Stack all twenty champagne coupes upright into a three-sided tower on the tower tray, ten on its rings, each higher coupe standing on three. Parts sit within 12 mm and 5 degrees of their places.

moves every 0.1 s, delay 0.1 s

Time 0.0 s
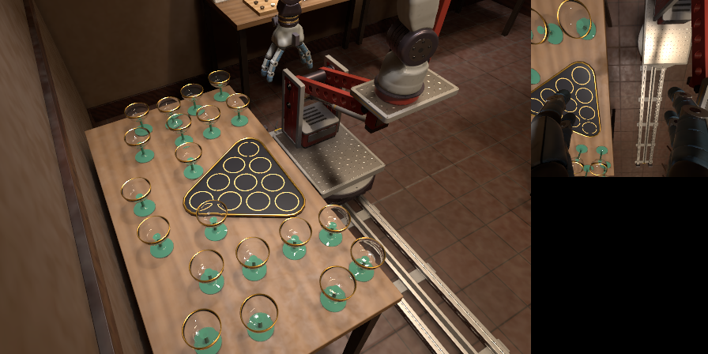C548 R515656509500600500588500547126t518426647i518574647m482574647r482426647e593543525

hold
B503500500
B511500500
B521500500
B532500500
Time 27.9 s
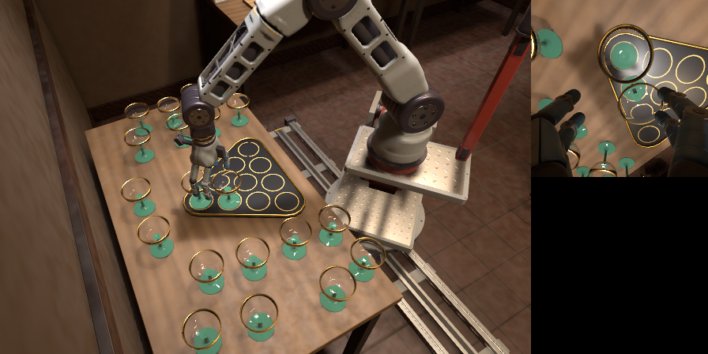C548 R456689420500600500531500595103t519440647i518559647m482559647r482440647e527565434

R469500474500481500500
R469500475500481500500
R470500475499481500500
R470501475499481501500
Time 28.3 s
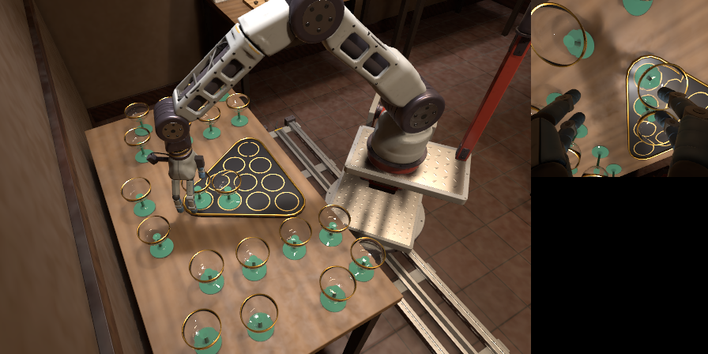C548 R441689408501600500499500600103t519440647i518559647m482559647r482440647e517577427

R470501475500481501500
R470500474500481500500
R470501474500482500500
R472504476499483501500
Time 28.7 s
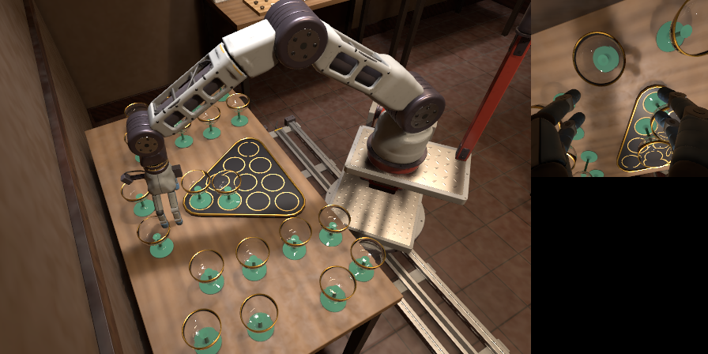C548 R429689397501600500471500596103t519440647i518559647m482559647r482440647e510589421

R476508479499484501500
R484514486500489500500
R491518493500495500500
R496512498
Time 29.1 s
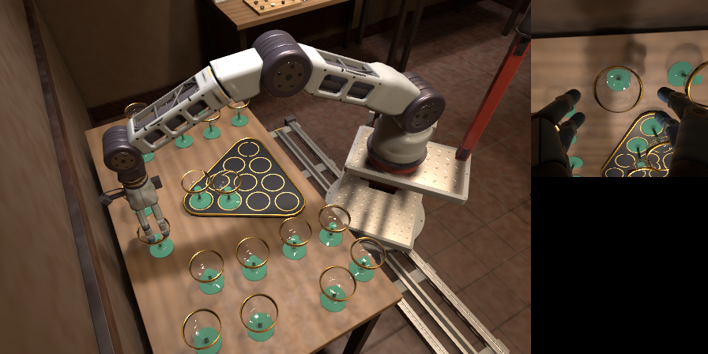C548 R420693389501600500453500588103t519440647i518559647m482559647r482440647e504601417

hold
R500500500
hold
R501501500
R501508500
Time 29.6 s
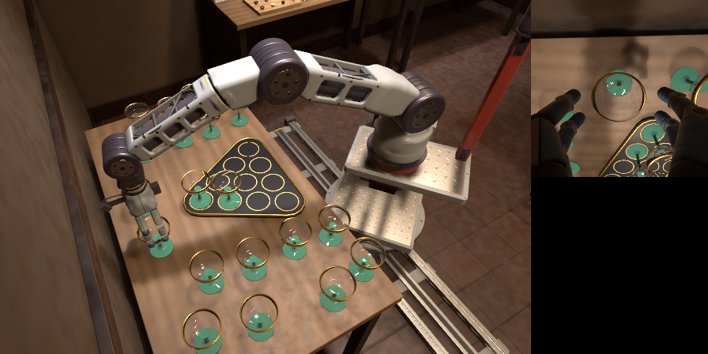C548 R419695389500600500453500588103t519440647i518559647m482559647r482440647e504601417

R500515500
R499518500
R499516500
R500510500
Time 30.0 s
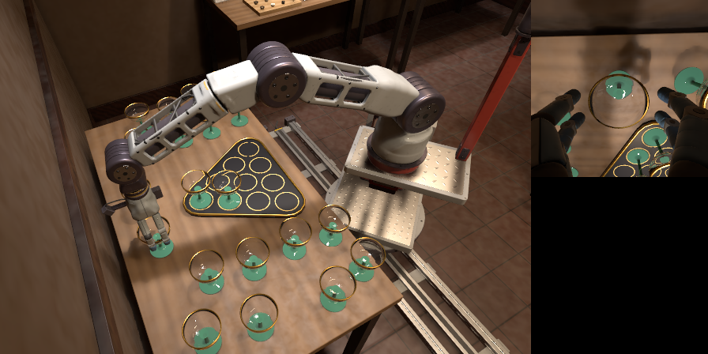C548 R419700389500600500453500588103t519440647i518559647m482559647r482440647e503603417

hold
R500500500
Rt500504500i500499500m500499500r500501500
Rt500507500i500495500m500496500r500504500
Rt500510500i500492500m500492500r500508500
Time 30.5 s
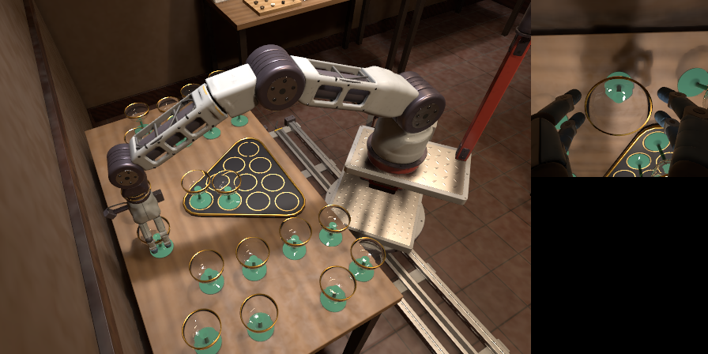C548 R419703389500600500453500588100t519442647i518559647m482559647r482441647e502605417

Rt500510500i500490500m500490500r500510500
Ri500489500m500489500r500511500
Rt500504500i500489500m500489500r500511500
Rt500504500i500495500m500495500r500504500
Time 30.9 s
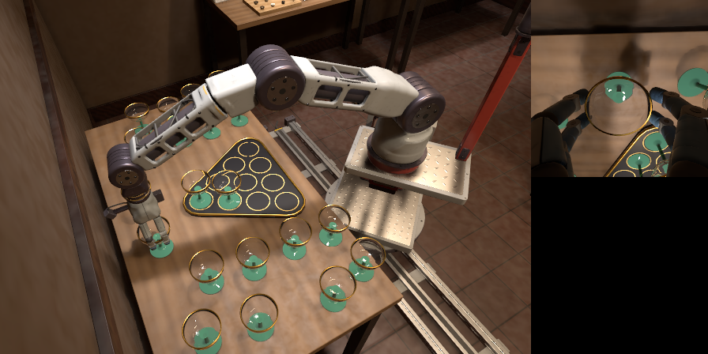C548 R419703389500600500453500588077t519453647i518547647m482547647r482453647e502605417

Rt500505500i500500499m500495500r500499500
Rt500496500i500498500m500498500r500502500
Rt500499500i500491500m500492500r500509500
Rt500504500i500485499m500487499r500514499
Rt500507500i500485499m500486499r500515499
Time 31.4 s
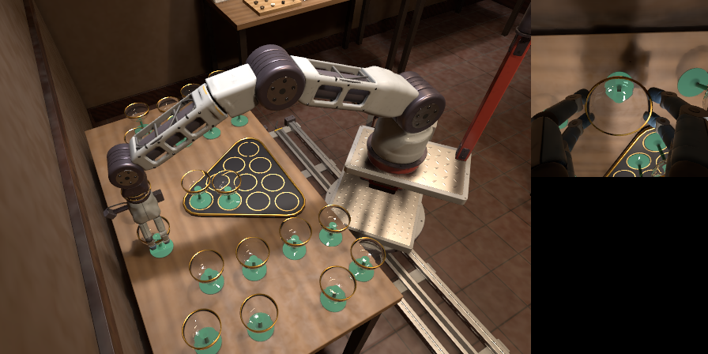C548 R419703389500600500453500588075t519453647i518544647m482542647r482454647e502605417

Rr500516499
R500499500
R500494500
R500488500
R500481500
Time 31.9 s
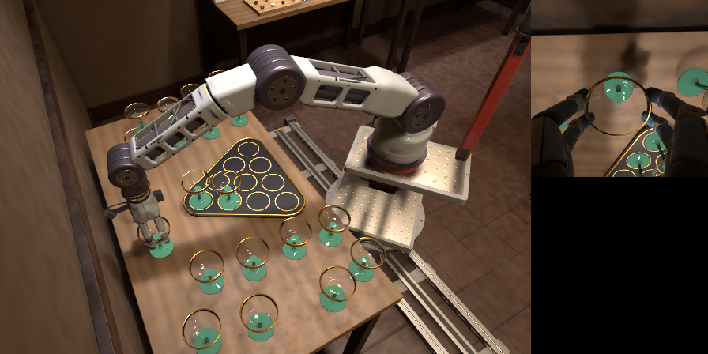C548 R419702389500600500453500588072t519454647i518542647m482540647r482455647e502604417

R500475500
R500467500
R500460500
R500454501
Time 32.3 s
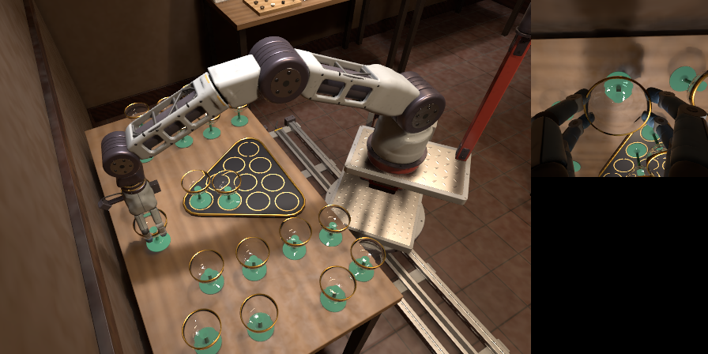C548 R419692389500600500453500588072t519454647i518542647m482540647r482455647e504600417

R501451503500499500500
R507457512500494500500
R513467522500489500500
R517481530500486499500
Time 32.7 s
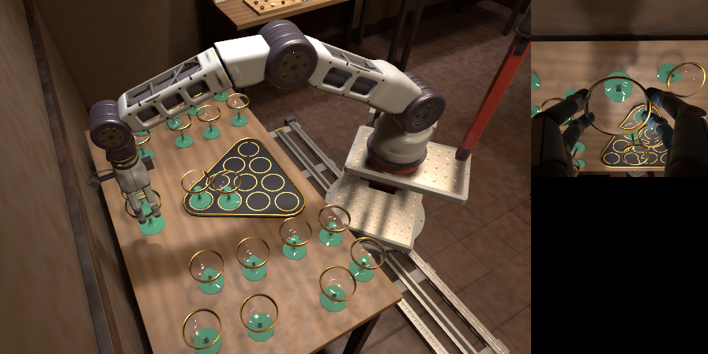C548 R420673391500600500450500586072t519454647i518542647m482540647r482455647e509591420

R520493533500484499500
R520500535500483500500
R521500536500483500500
R520500536501483500500
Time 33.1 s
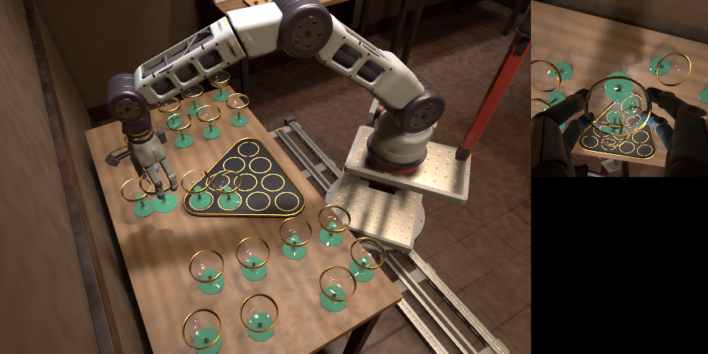C548 R428668404500600499431500573072t519454647i518542647m482540647r482455647e516578428

R520500536501483500500
R521500536500484500500
R521500536500484499500
R521499536500483499500
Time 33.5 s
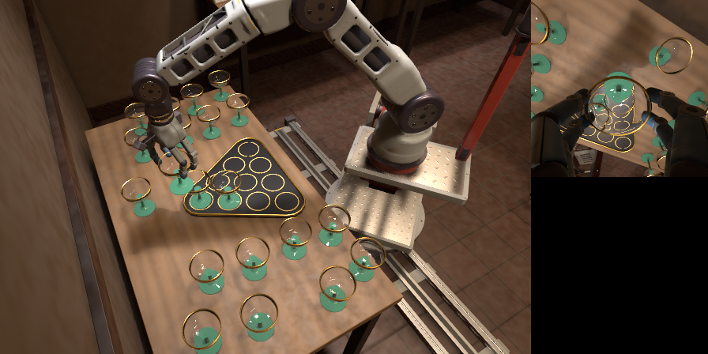C548 R437668420500600500416500554072t519454647i518542647m482540647r482455647e523569435

R520500536500483500500
R521499536500483500500
R520500536501483500500
R520500536501483500500
